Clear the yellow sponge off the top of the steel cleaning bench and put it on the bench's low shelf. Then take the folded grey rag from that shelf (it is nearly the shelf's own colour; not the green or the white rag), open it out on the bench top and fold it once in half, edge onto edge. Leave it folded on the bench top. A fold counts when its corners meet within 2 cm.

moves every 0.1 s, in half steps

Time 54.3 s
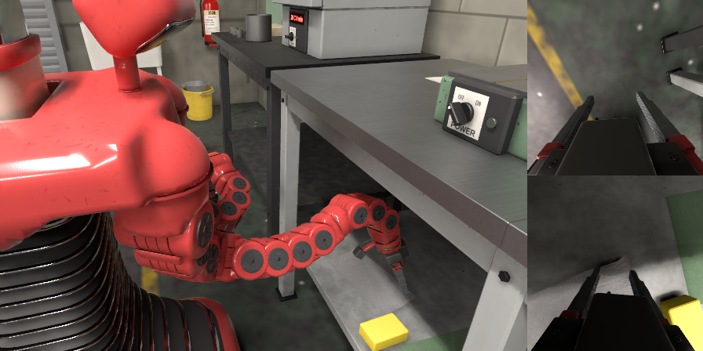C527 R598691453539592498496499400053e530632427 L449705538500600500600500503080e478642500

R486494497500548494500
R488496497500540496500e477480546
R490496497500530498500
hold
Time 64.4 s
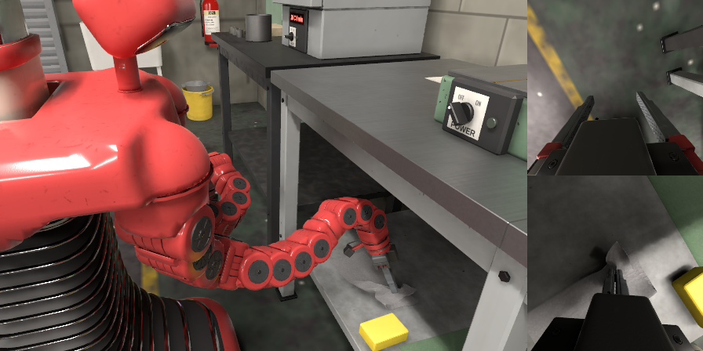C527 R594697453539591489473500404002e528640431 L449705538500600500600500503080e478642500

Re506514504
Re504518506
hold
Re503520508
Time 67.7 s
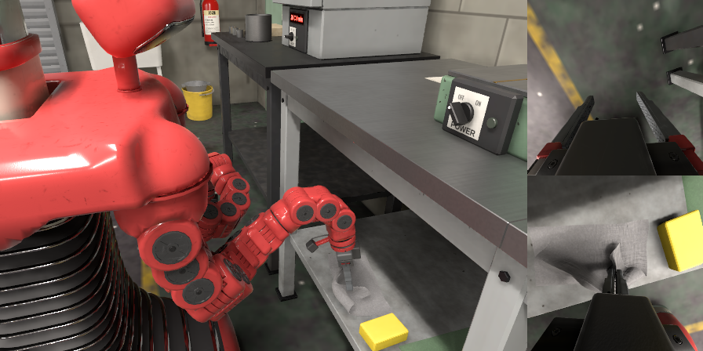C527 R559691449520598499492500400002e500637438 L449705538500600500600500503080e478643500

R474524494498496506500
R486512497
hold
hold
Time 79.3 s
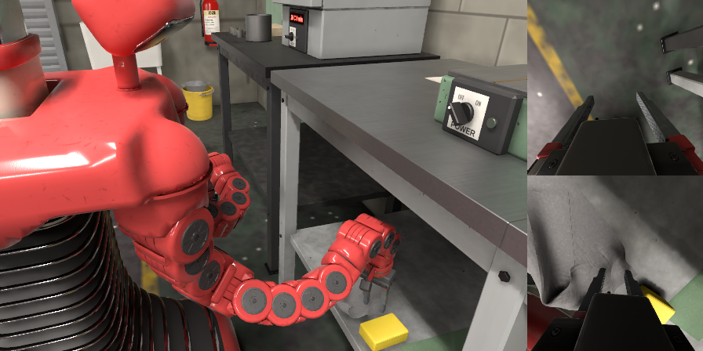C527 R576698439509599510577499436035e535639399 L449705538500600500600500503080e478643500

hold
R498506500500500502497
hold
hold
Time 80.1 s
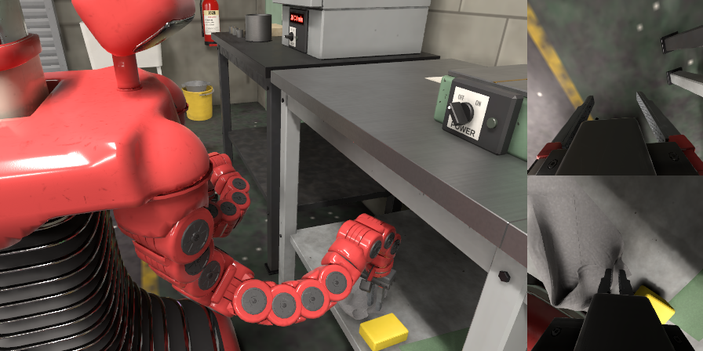C527 R576698439510599511577499436013e535639399 L449705538500600500600500503080e478643500

R498506498500500502500
hold
hold
R496504500500500500495
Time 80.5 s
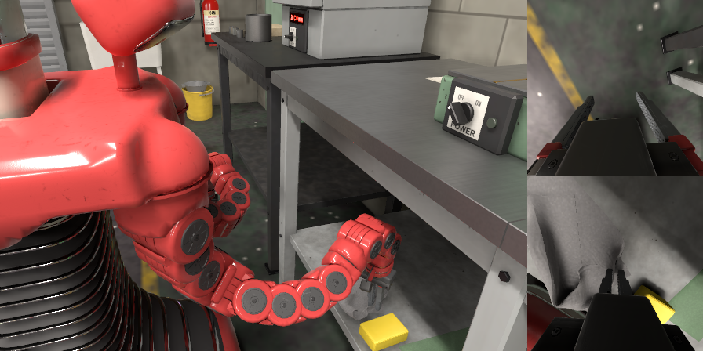C527 R576698439509599511577500436009e535639399 L449705538500600500600500503080e478643500

R496502500500500500495
R498500500
R498498498
R498496498
hold
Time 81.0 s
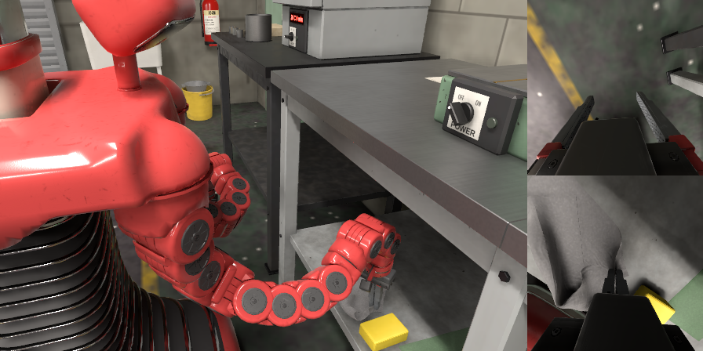C527 R576698439509599510577500436002e535639399 L449705538500600500600500503080e478643500

R498496500
hold
hold
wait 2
R492486501502496498500
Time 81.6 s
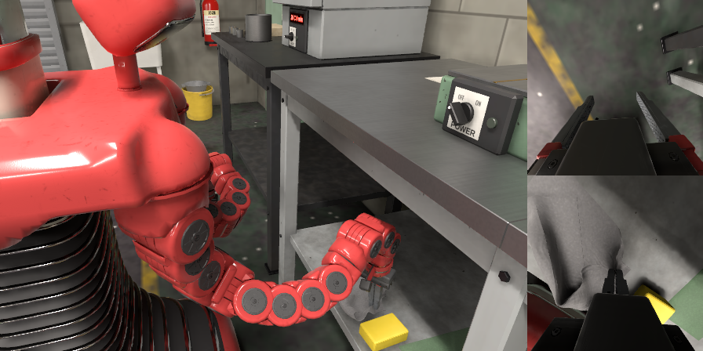C527 R576697439509599511577500436002e535639399 L449705538500600500600500503080e478642500

R480474503502492494500
R462450508503484488500e490484465 Le502500500
R445434512503476482500
R433418516505470478500
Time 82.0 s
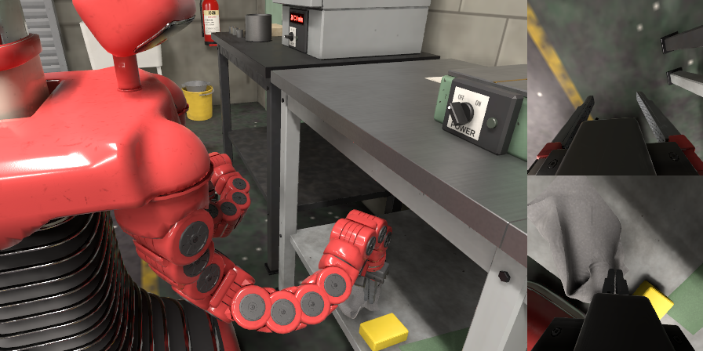C527 R571692441514598513581496441002e534637394 L449705538500600500600500503080e478642500

R427414515503468478500
R421420515503466480500
R417434515501464484500
R411458516499462490500
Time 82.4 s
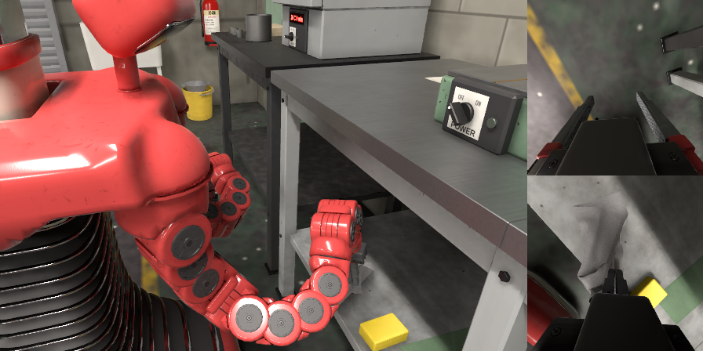C527 R559679443524596517589486457002e531631388 L449705538500600500600500503080e478642500

R405482516498460496500
R399510516496458504500
R395534519493456508500
R391550517491454513500
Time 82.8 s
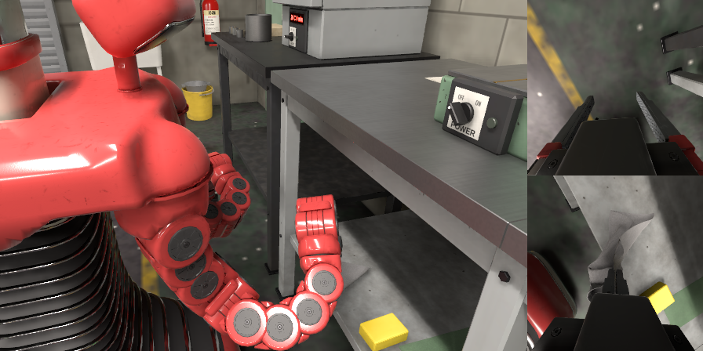C527 R544678446521596520596484478002e529630387 L449705538500600500600500503080e478642500

R389560517489452515500e477530521
R387562517491452517500e475532518
R387562519491452517500e473534524
R387562515489454515500e470538528
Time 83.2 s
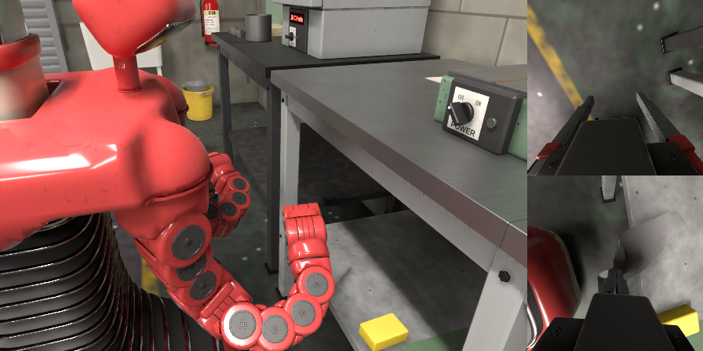C527 R527688449508598519600491504002e525635390 L449705538500600500600500503080e478642500

R393560515489456515500e470540536
R413548512491462511500
R434536508495472508500
R460520505496484506500
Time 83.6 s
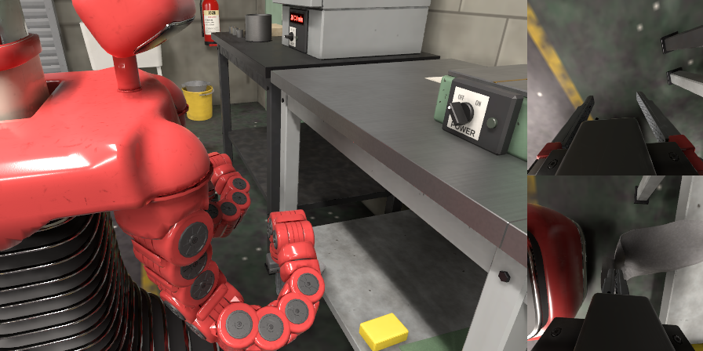C527 R512697452498599514597498526002e521641395 L449705538500600500600500503080e478642500

hold
R494500500500498502500
hold
hold
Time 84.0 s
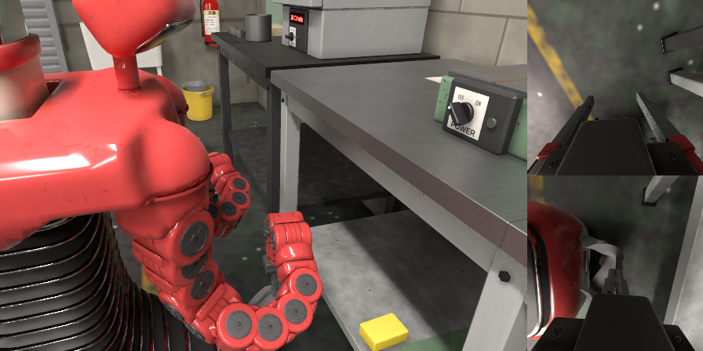C527 R509698452496599513596500529002e520642396 L449705538500600500600500503080e478642500

hold
hold
R500496500 L500496500
R500490500e500492500 L500490500e502496498
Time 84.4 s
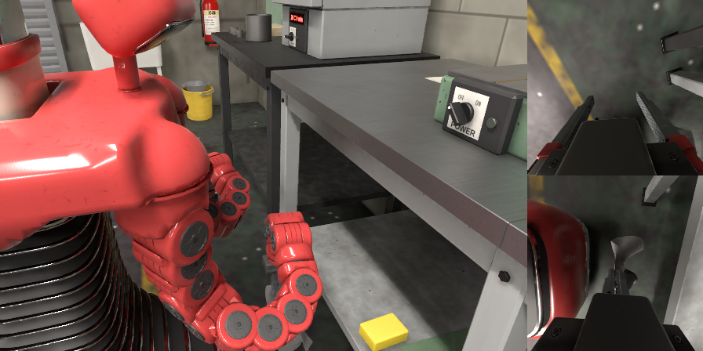C527 R509698452496599513596500529002e520642396 L449705538500600500600500503080e478642500

R500482500e500482500 L500482500e502486498
R500470500e500472500 L500470498e502474496
R498460500e500460500 L500460498e502462498
R498450500e500454500 L500448498e502454498
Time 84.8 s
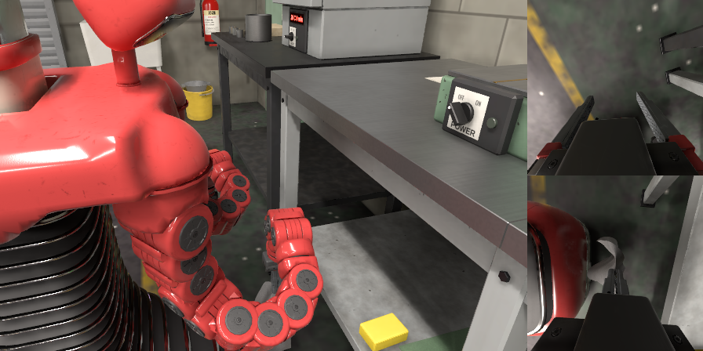C527 R509696452496599513596500529002e520638396 L449702538500600500600500503080e478639500

R498440498e502446502 L500438500e502446500
R500434498e502444502 L500434500e502440502
R500434498e502442502 L500434500e502440500
R500438498e500444502 L500440500e502442500
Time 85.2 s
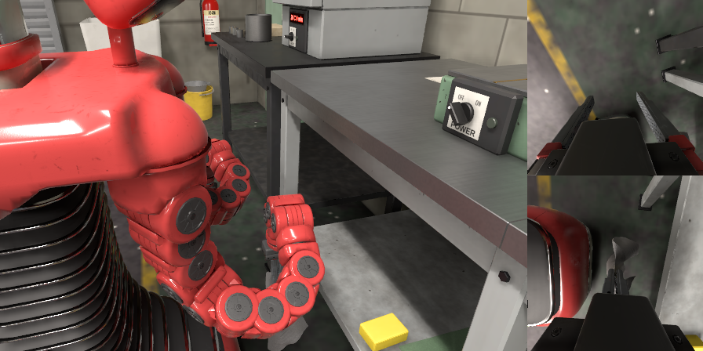C527 R509685452496599513596500529002e520629396 L449692538500600500600500503080e479630501

R500442498e500444500 L500442500e500444498
R500440498e500442500 L500440500e502442498
R500442500e500442500 L500440500e500444498
R500440500e500442500 L500440498e502442498
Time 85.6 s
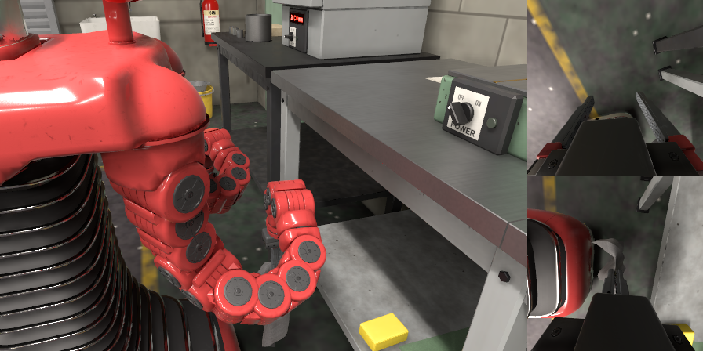C527 R509677452496599513596500529002e520620396 L449684538500600500600500503080e479621501

R498440500e500442502 L500440498e502442498
R500442498e500444500 L500440498e502444498
R500444498e500444500 L500442500e500446498
R500442498e500444500 L498440500e500444500
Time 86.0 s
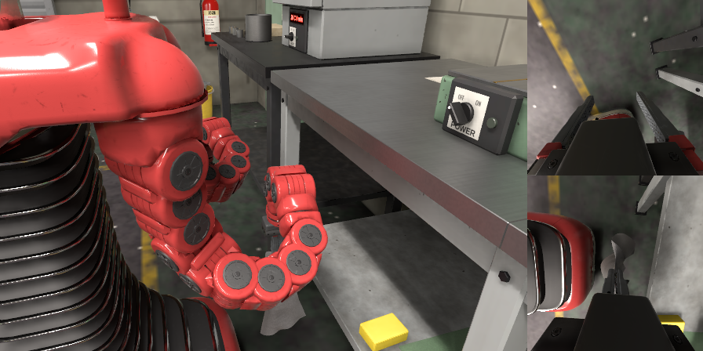C527 R509667452496599513596500529002e520611396 L449674538500600500600500503080e479612500

R498442500e500444500 L498442500e500446498
R498442500e500446500 L498442500e500446498
R498444500e500446500 L500446498e500448498
R500442498e500446500 L500442498e502446498
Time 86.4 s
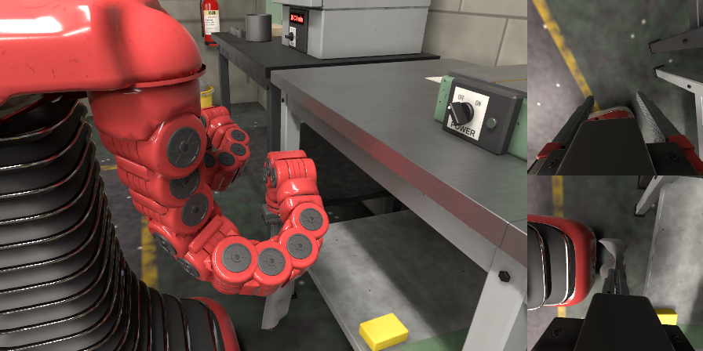C527 R509658452496599513596500529002e520602397 L449665538500600500600500503080e479603501

R500444498e500446500 L500444498e500446498
R500442498e500444500 L500442500e500444498
R500442498e500442500 L500442500e500444498
R500442500e500442500 L500440500e500444498
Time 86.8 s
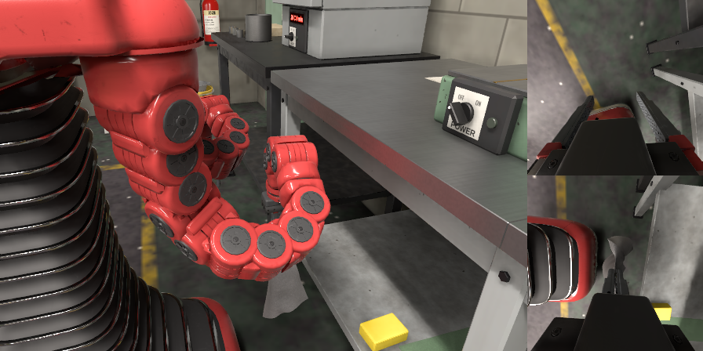C527 R509649452496599513596500529002e520594396 L449656538500600500600500503080e479594500

R500440500e500442500 L498438500e502442498
R498442500e500444500 L498442498e500444498
R498440498e500442500 L498440498e502444498
R498442498e500444500 L500442498e500446498
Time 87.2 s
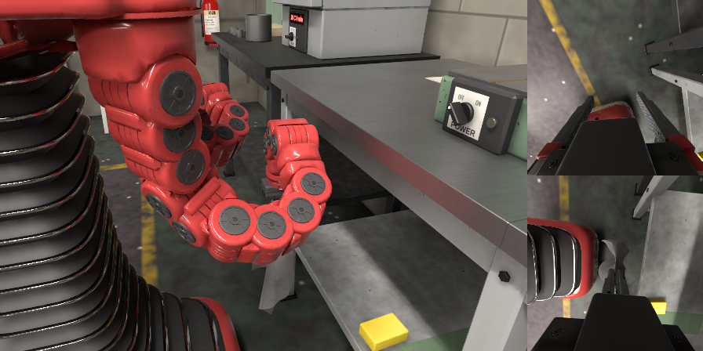C527 R509641452496599513596500529002e520584397 L449648538500600500600500503080e479585501

R500442498e500444500 L500442500e502444498
R500442498e500444500 L500442500e500446498
R500446498e498446498 L500446500e500448498
R500452498e496448498 L500452498e498450494
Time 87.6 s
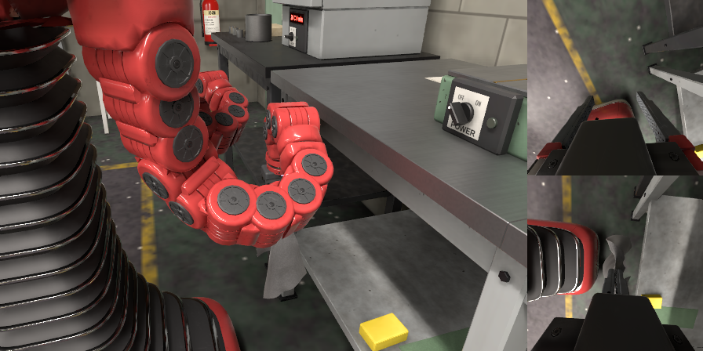C527 R509633452496599513596500529002e520575396 L449639538500600500600500503080e479576500

R500464500e498458498 L498464498e498460494
R500476500 L498476498
R498486500
hold
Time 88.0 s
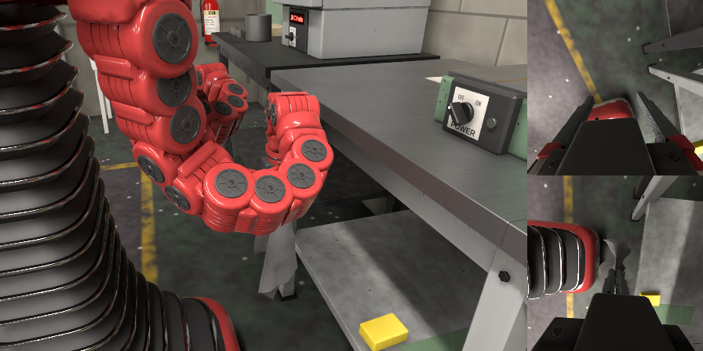C527 R509627452496599513596500529002e520570396 L449634538500600500600500503080e478571500

hold
hold
hold
hold
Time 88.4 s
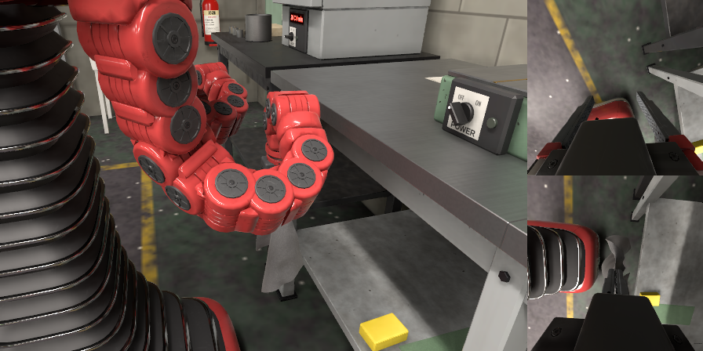C527 R509627452496599513596500529002e520570396 L449634538500600500600500503080e478571500

hold
R500492498e500494500 L500492498e502494498
R500484498e500486500 L500484498e502486498
R500472498e500474500 L500472498e502474498
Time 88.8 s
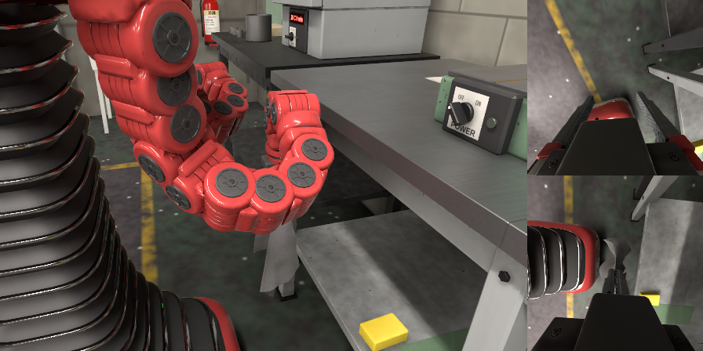C527 R509626452496599513596500529002e520569396 L449633538500600500600500503080e478571500

R498462498e500464500 L498462500e500464498
R498452500e500454500 L498450500e500454498
R498442500e500446502 L498440500e502446500
R500432500e502440504 L500430498e504438502
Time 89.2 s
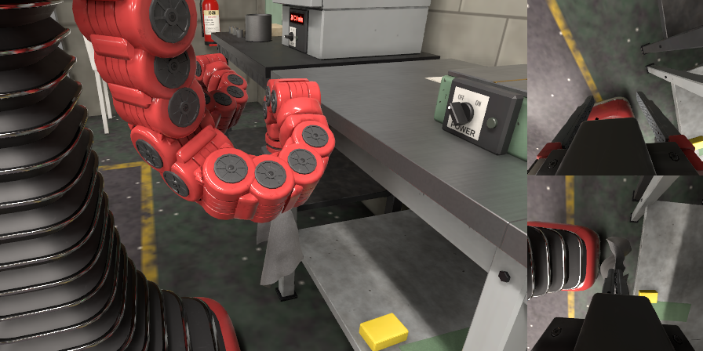C527 R509620452496599513596500529002e520563396 L449626538500600500600500503080e478564500

R500430498e502440502 L500430498e504436500
R500432498e502440502 L500432498e502436500
R500434496e502440500 L500436498e502438500
R498440498e500442500 L500440500e500444498
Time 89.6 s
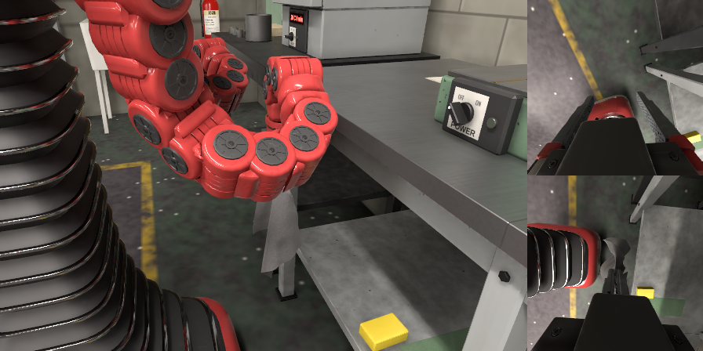C527 R509610452496599513596500529002e520553397 L449617538500600500600500503080e479554500

R498438498e500440500 L498438500e502440500
R498442498e500442500 L498440500e500444498
R500440498e500442500 L498438498e502442498
R500442498e500444500 L500442498e502444498
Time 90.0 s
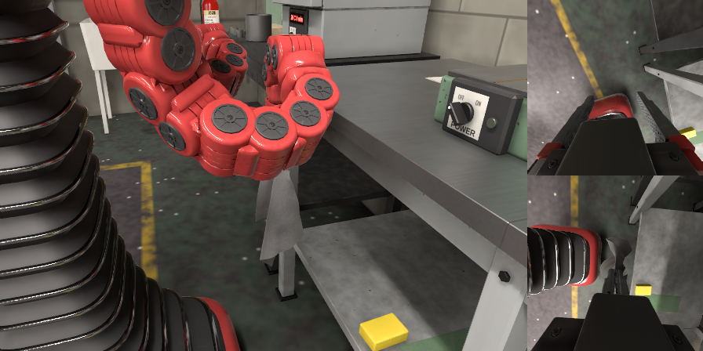C527 R509601452496599513596500529002e520544396 L449608538500600500600500503080e479545501

R500444498e500444500 L500444498e502446498
R498444498e500446500 L500444498e500448498
R498442498e500444500 L498442498e500444498
R498438498e500442500 L498438498e502442498
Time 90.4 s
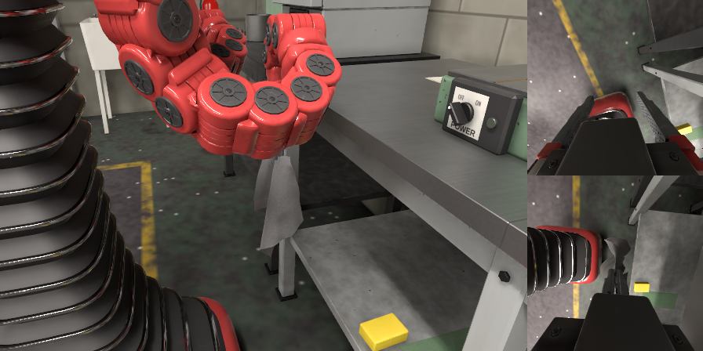C527 R509591452496599513596500529002e520535396 L449598538500600500600500503080e479536500

R500440498e500442500 L498440498e502442498
R500440498e500442500 L500438498e502442500
R500442498e500444500 L500442500e500446498
R498442498e500442500 L500440500e500444498
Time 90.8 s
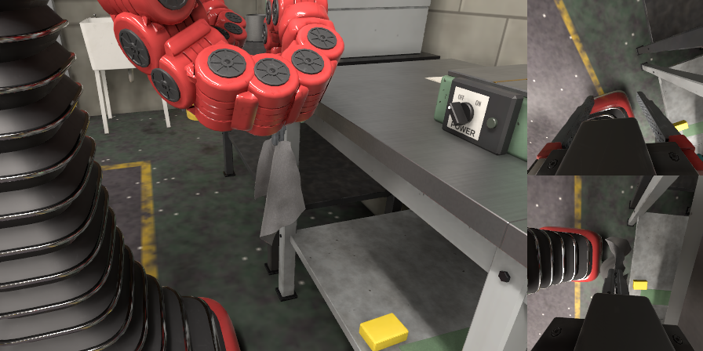C527 R509582452496599513596500529002e520526396 L449588538500600500600500503080e479527500

R498438498e500442502 L498438498e500442500
R498438498e500442502 L498438498e502442498
R500440498e500442502 L498440498e502444498
R500442498e500444500 L500442498e500446498
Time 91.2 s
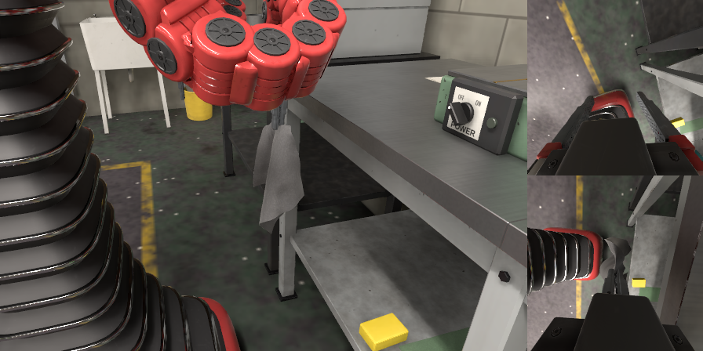C527 R509574452496599513596500529002e520517396 L449580538500600500600500503080e479518501

R498440498e500442500 L500440498e500444498
R498440498e500442500 L500440498e500442498
R498438498e500440500 L498438498e500442498
R500442498e500440500 L498442498e500444498
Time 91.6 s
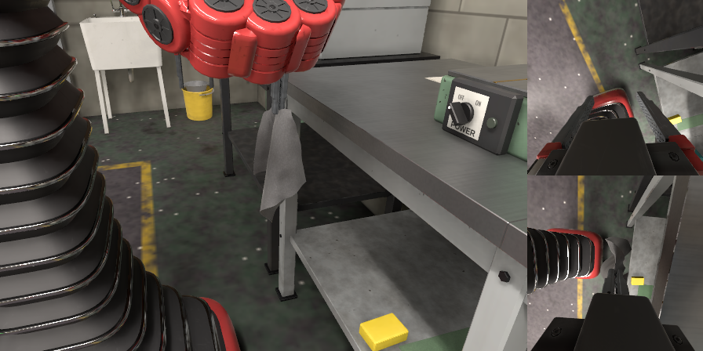C527 R509563452496599513596500529002e520508396 L449570538500600500600500503080e479508500

R500448498e498444498 L498448498e500448496
R500458498e498452498 L500458498e500454496
R498468498e498464498 L498468498e500466496
R498478500 L498478498
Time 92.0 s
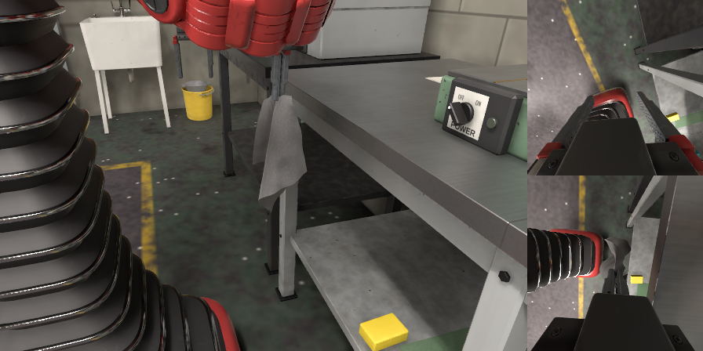C527 R509556452496599513596500529002e520500396 L449563538500600500600500503080e478501500

R498488500 L498488500
hold
hold
hold
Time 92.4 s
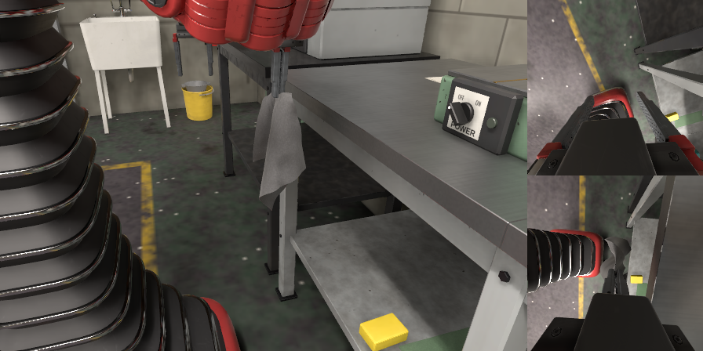C527 R509555452496599513596500529002e520498396 L449562538500600500600500503080e478500500

hold
hold
hold
R505494510
R512490525
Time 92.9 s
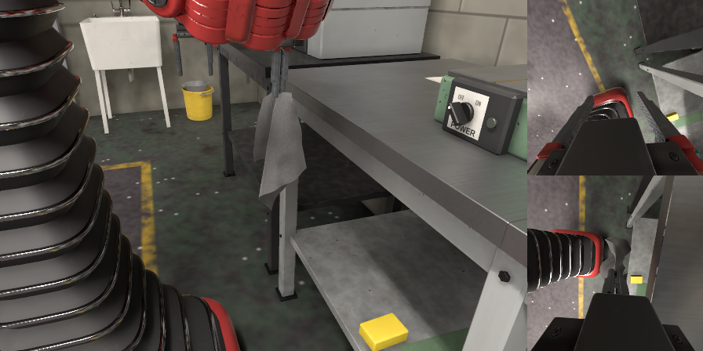C527 R510555453496599513596500529002e520498396 L449562538500600500600500503080e478500500

R523482553
R535476574
R542472590
R548472593
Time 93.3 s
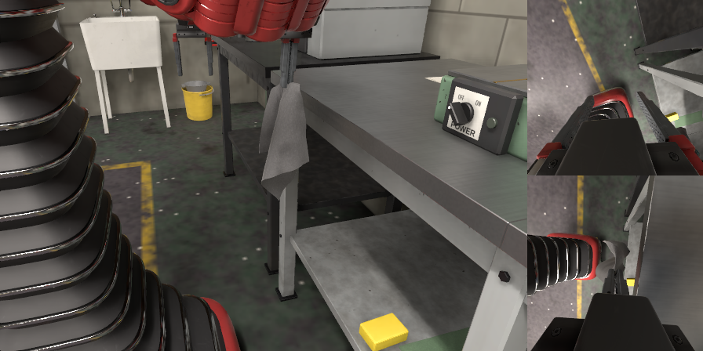C527 R515552464495599513596501529002e521497406 L449562538500600500600500503080e478500500

R554474589
R561478580
R570484568
R578490555
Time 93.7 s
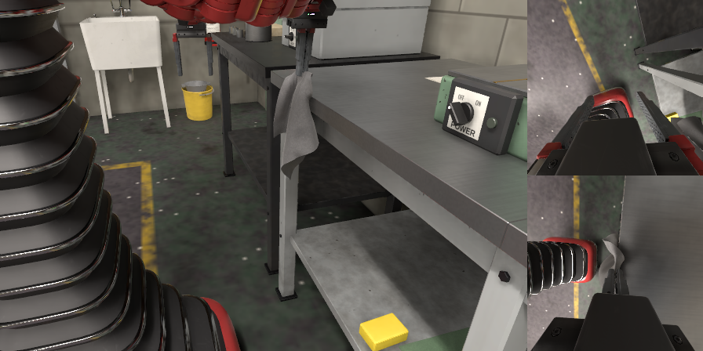C527 R525549477495599513596501529002e520494420 L449562538500600500600500503080e478500500

R585496541
R592500534
R596502528
R590504524
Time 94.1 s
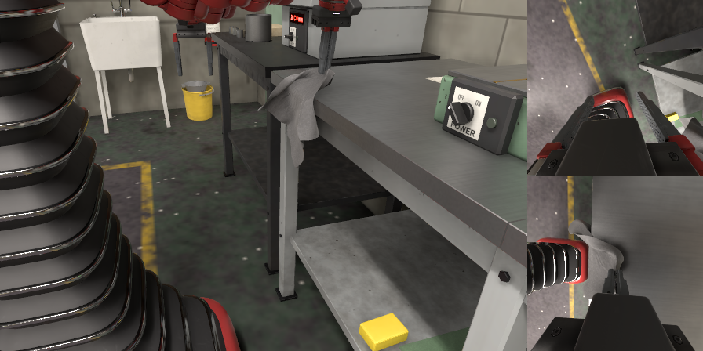C527 R540549483494599513596502529002e520491431 L449562538500600500600500503080e478500500

R559512514
R524520504e493502516
R492528493e490516493
R469528486e490526473
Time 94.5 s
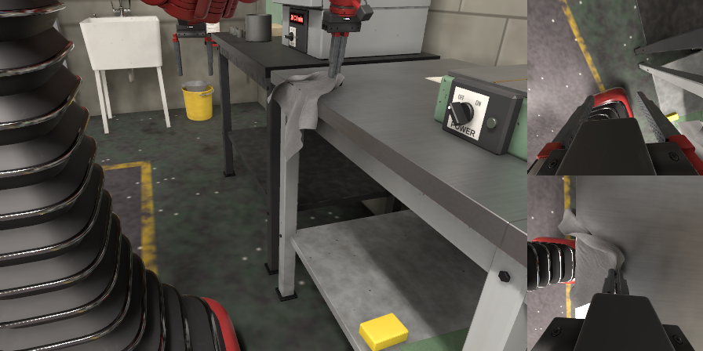C527 R544553485495599513596501529002e519490436 L449562538500600500600500503080e478500500

R457522481
R449514481
R445510483
R445508481
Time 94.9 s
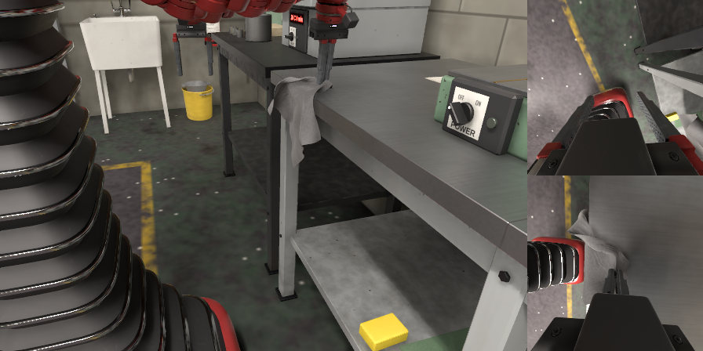C527 R537556482496599513596500529002e519494429 L449562538500600500600500503080e478500500

R449508483
R457510483
R469510488
R481508491
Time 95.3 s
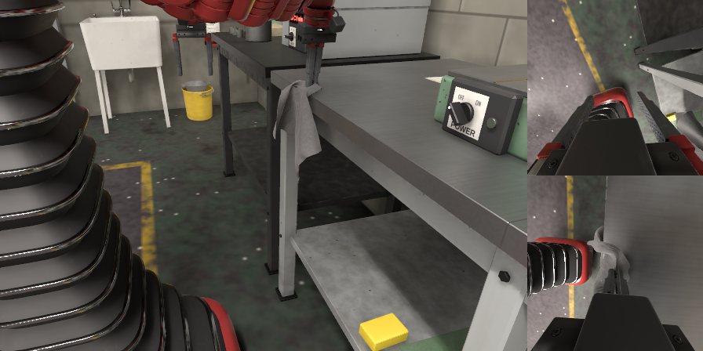C527 R530557480496599513596500528002e518497425 L449562538500600500600500503080e478500500

R490506495
hold
hold
hold
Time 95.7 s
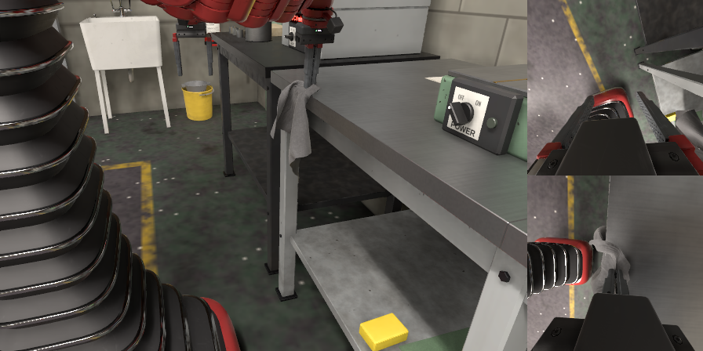C527 R529558480496599513596500529002e518497424 L449562538500600500600500503080e478500500

hold
hold
hold
hold
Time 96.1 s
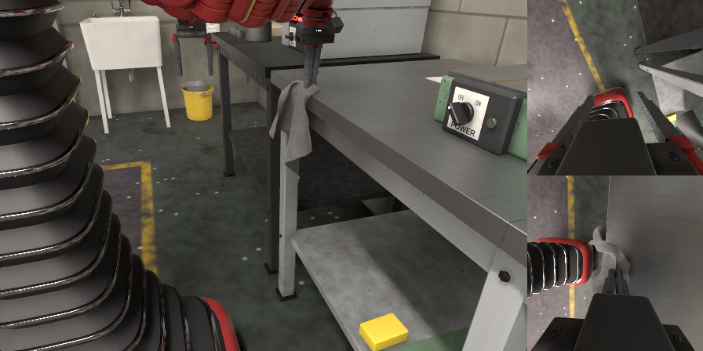C527 R529558480496599513596500529002e518497424 L449562538500600500600500503080e478500500

hold
hold
hold
hold
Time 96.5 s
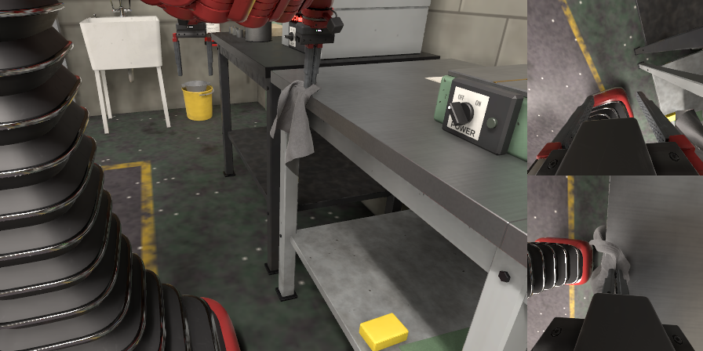C527 R529558480496599513596500529002e518497424 L449562538500600500600500503080e478500500

hold
hold
hold
hold
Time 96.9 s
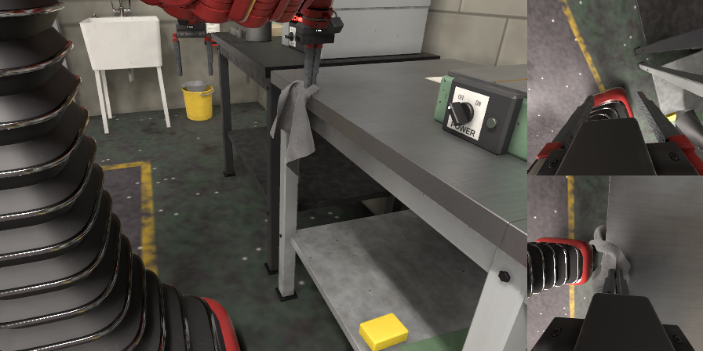C527 R529558480496599513596500529002e518497424 L449562538500600500600500503080e478500500

hold
hold
hold
hold
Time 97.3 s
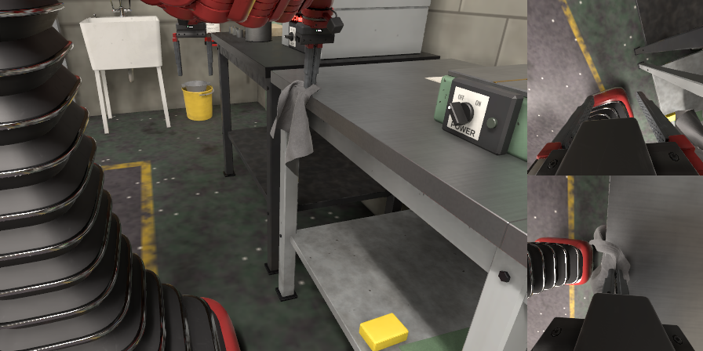C527 R529558480496599513596500529002e518497424 L449562538500600500600500503080e478500500

hold
hold
hold
hold
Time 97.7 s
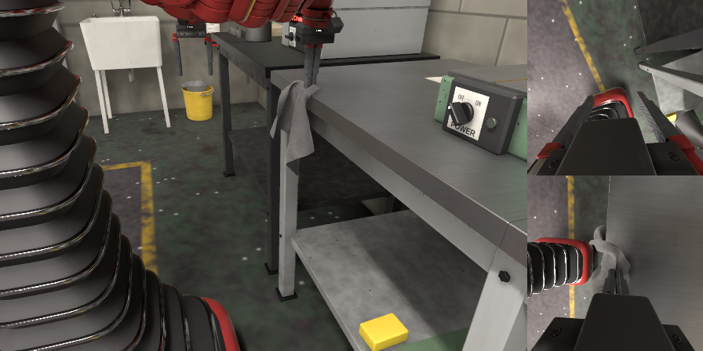C527 R529558480496599513596500529002e518497424 L449562538500600500600500503080e478500500

hold
hold
hold
hold
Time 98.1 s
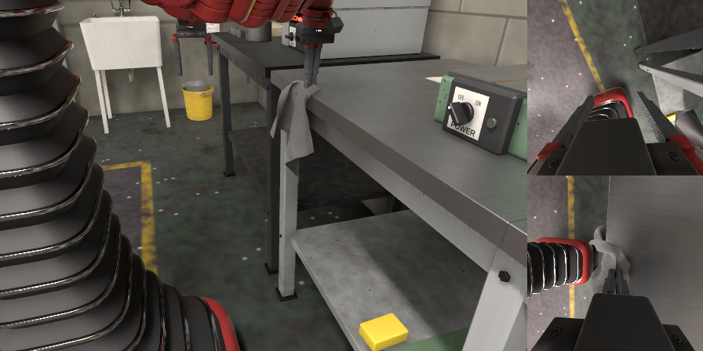C527 R529558480496599513596500529002e518497424 L449562538500600500600500503080e478500500

hold
hold
hold
hold
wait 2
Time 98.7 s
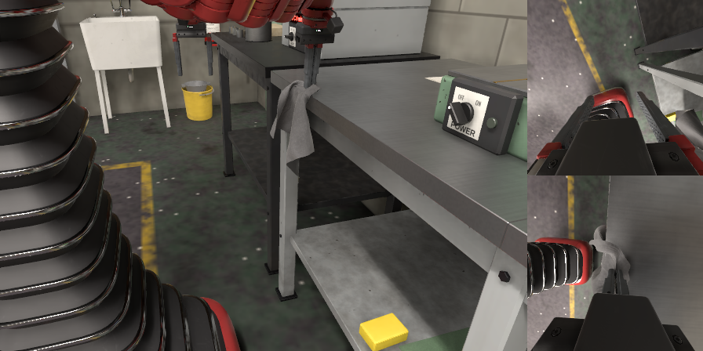C527 R529558480496599513596500529002e518497424 L449562538500600500600500503080e478500500

R494504496500500500507
R490504495500500500517
R486502493
R486502493500500500510
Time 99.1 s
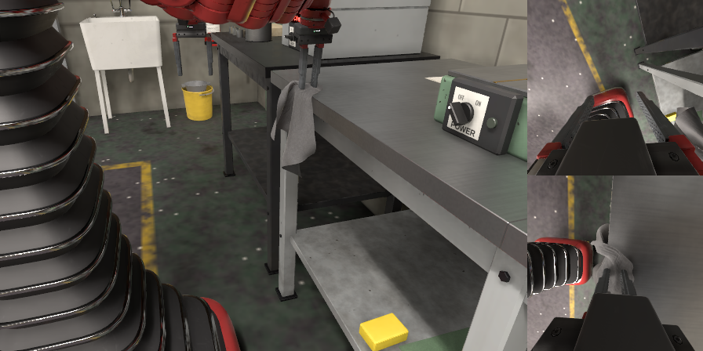C527 R528558480496599514596500529026e518498424 L449562538500600500600500503080e478500500

R486502493
R486502493500500500509
R486502493
R486502493
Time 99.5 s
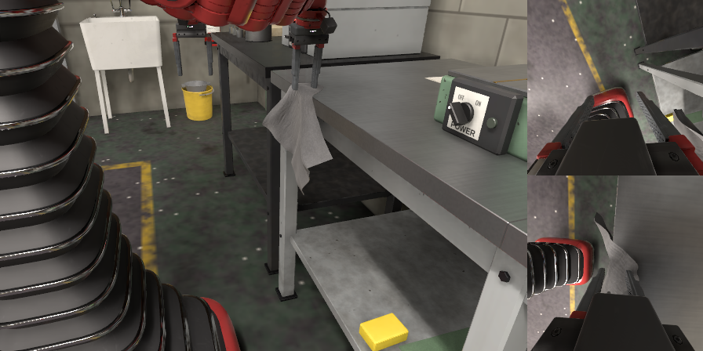C527 R526558479497599514596499528038e518498422 L449562538500600500600500503080e478500500

hold
hold
hold
hold
